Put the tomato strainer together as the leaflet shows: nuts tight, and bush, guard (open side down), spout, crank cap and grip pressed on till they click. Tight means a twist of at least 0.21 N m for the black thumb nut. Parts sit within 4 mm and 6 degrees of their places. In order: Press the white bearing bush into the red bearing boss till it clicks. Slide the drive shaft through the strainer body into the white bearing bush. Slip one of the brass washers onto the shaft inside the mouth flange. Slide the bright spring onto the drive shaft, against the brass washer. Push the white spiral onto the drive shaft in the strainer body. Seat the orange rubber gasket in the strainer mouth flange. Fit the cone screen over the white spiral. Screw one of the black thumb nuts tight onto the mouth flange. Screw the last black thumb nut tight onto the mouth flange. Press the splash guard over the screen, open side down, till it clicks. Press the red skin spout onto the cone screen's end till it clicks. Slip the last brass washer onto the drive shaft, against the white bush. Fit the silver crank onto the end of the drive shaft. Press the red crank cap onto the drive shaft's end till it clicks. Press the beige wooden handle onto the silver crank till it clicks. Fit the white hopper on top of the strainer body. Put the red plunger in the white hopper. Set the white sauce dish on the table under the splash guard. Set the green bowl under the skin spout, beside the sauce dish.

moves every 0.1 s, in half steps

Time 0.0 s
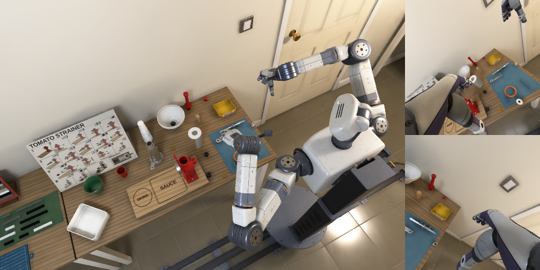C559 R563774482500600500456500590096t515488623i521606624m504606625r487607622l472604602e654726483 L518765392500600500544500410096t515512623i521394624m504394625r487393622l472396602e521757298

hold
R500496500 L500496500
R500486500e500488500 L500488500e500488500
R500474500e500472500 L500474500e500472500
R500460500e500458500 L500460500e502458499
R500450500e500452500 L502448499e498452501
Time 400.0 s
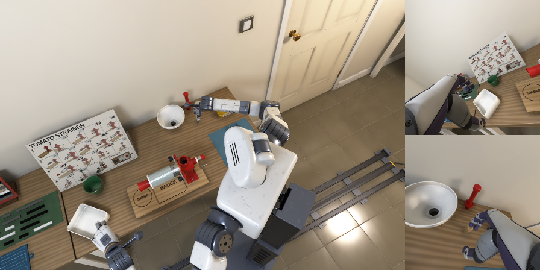C559 R468833483484598485484512598046t515516624i524578625m506578625r490540566l478539559e565786451 L383786307473593526567537436073t515497625i524409626m506409625r490460566l478461559e464758215

R480536566535490464500
R486542543524492476500
R494532519512496489500
hold
hold
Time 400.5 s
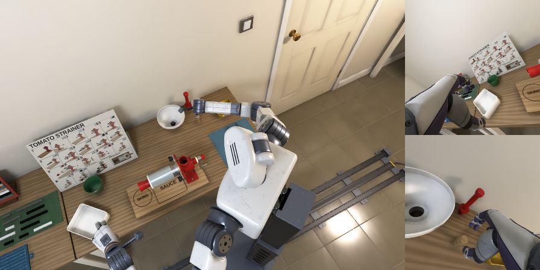C559 R467840491500600500480500598046t515516624i524578625m506578625r490540566l478539559e554787451 L383786307473593526567537436073t515497625i524409626m506409625r490460566l478461559e464758215

R498502496500500500500
hold
hold
R501518502
R501536502
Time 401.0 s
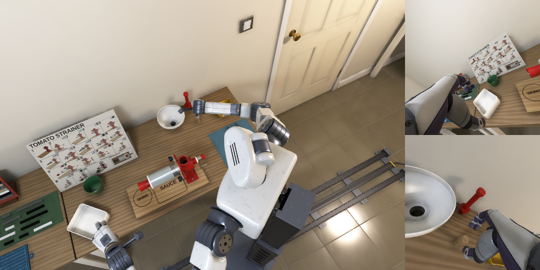C559 R466842491500600500480500598046t515516624i524578625m506578625r490540566l478539559e554787450 L383786307473593526567537436073t515497625i524409626m506409625r490460566l478461559e464758215

R503548501500502500500
R501546502
R501538502
R500528500
R501516502502500499500
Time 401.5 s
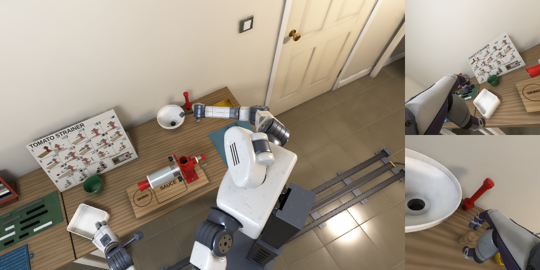C559 R467851491500600500481500598046t515516624i524578625m506578625r490540566l478539559e552790448 L383786307473593526567537436073t515497625i524409626m506409625r490460566l478461559e464758215

R501510502
hold
hold
Rt500506500i500494500m500494500
Rt500512500i500488500m500488500
Ri500488500m500488500
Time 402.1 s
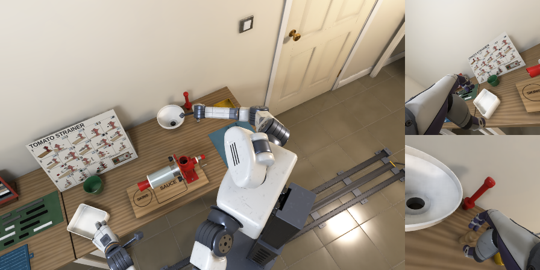C559 R467852492500600500481500598035t515521624i524572626m506572625r490540566l478539559e552790447 L383786307473593526567537436073t515497625i524409626m506409625r490460566l478461559e464758215

Rt500510500i500487500m500488500
Rt500509500i500494500m500495500
Rt500499500i500499500m500499500
Rt501507498i499497498m500497498r500500499l500500499
Rt502515495i498492497m499492496r500500497l501500497
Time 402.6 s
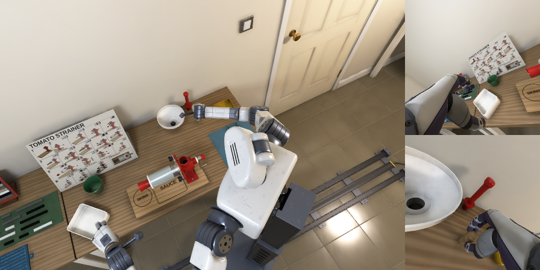C559 R467852492500600500481500598022t515527625i524564626m507564626r490540566l478539559e552790447 L383786307473593526567537436073t515497625i524409626m506409625r490460566l478461559e464758215

Rt503521493i498490497m499491496
Rr500500497l501501497
Rt502520493i499488496m500489496r500500497l501500498
Rt501520494l500500498
Rr500500497l500500498
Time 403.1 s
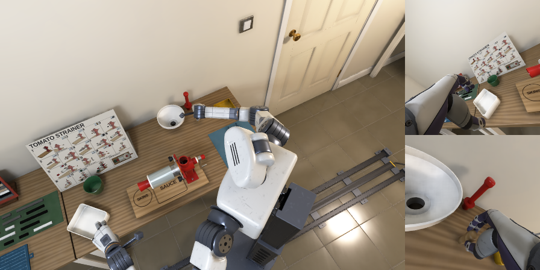C559 R467852492500600500481500598019t515529624i525563625m506563625r490540561l479540555e552790447 L383786307473593526567537436073t515497625i524409626m506409625r490460566l478461559e464758215

hold
R503486496496502502500r500501497l500501498e509490509 L501500502493510508500
R508462489491504505500 L504502503482526523500
R523454470480512513500 L514508509474542536500t500497500m500501500
R544472441461522525500i497490497r499501499l500501499 L527518518471548544500t500490500i500504500m500505499r500500498l501500499
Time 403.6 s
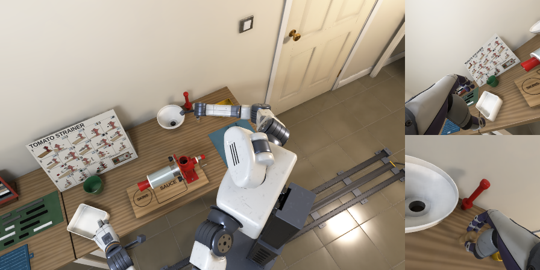C559 R468847489496600494485505599019t515528624i525562625m506563625r490541558l479541552e556788449 L384787307464591521551538423072t515497625i524409626m506410625r490460566l478461559e464756214

R560494420448528534500 L545532531470548547500t500496500m500505500r499500500l501500500
R564506411442532537500 L562550547471546549500t500497500i500504500m500505500r500500501
R559502404439536534500r500501499l500501499 L578562559471546549500t500497500i500504500m500505501r500500501
R552492396437538530500e595492471 L586570566473544548500i500504500m500505500
R543480392438538528500 L589572569475542547500t500496500i500510500m500505500
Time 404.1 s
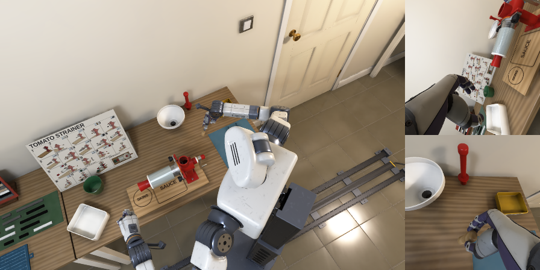C559 R481845465463582456503548588019t515528624i523563625m506563625r490542556l478542551e579788444 L398798318437575520502527404057t515489625i523415626m506418626r490460566l479461559e466758214

R535470385438540523500 L596572572475544547500t500496500i500504500m500505500
R533470386437540521500 L600570577470546547500t500491500i500509500m500505500
R535482390434540521500 L600572581466546547500t500496500i500505500m500505500
R542506402435540522500 L594568582466548547500t500495500i500506500m500505500e496578549
R550532413436540524500 L591566581465548545500t500496500i500506500m500505500
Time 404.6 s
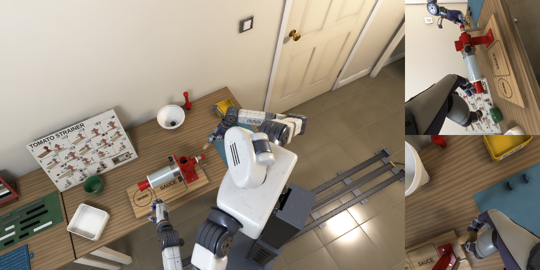C559 R488839438432544441514587548019t515528624i523563625m506563625r490542556l478542551e597790430 L421815338420552531461494408041t515481625i524426626m506426625r490460566l479461559e469777223

R554554422440538527500 L589562576465550545500i500506500m500505500
R556568430442538528500 L587558572462548544500t500495500i500506500m500505500
R539568437450532526500 L581554571461550543500t500495500i500506500m500505500
R509550448466524517500 L577548571461550543500t500495500m500505500
R488530463480512510500 L570546570460550541500t500495500i500505500m500505500
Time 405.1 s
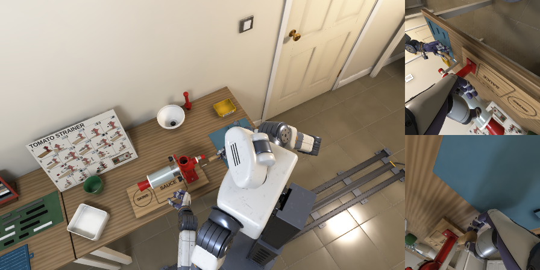C559 R497851422412502453501600503019t515528624i523563625m506563625r490542556l478542551e607795404 L442828357421533551440449439025t515474625i524435626m506434625r490460566l479461559e464793238

L564542568460550541500t500495500m500505500
L559538566460550541500t500495500i500505500m500505500
R500500500 L560534568460550541500t500495500m500505500e479542594
L561530570460550541500t500498499i500502499m500501499
L559528571462550540500t500492498i499504499m500504499r500500499l500500499
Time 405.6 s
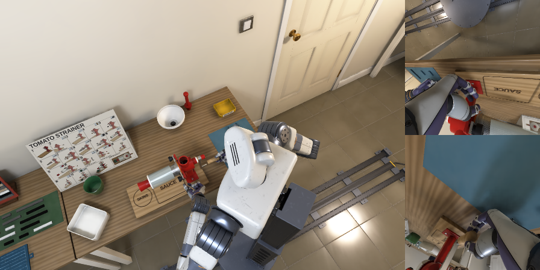C559 R496852420411499455500600500019t515528624i523563625m506563625r490542556l478542551e606797402 L458837374436527572449415487011t516467625i524441626m506441625r490460566l479461559e458804261

L554530574460550541500t499499500i500501500m501500500r499500500l500501500
L548534581460550541500t500494498i500503499m500503499r500500499
L534534588466544535500t501488496i499506498m500506498r500500497l500500498
L511532591475532526500t500501501i500498501m500499501r500500501l500499500
L493528582485518515500i501496501l500500501
